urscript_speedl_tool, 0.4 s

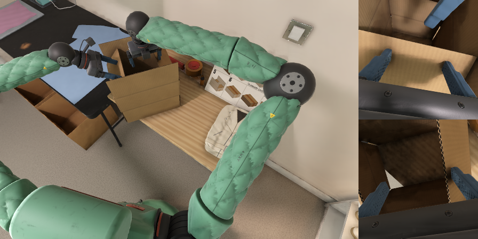R -161 595 638, -8 97 25, 94 -1 33, 110. L -295 613 602, 72 64 25, 33 0 -94, 90. Camera 1703, -2 87 49, 100 2 0

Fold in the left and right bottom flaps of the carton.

speedl(in_tool([-0.020, -0.056, 0.076, 0.00, 0.00, 0.00]), a=5) # right
rq_move(0) # right
speedl(in_tool([-0.038, -0.001, 0.094, 0.00, 0.00, 0.00]), a=5) # left
rq_move(47) # left
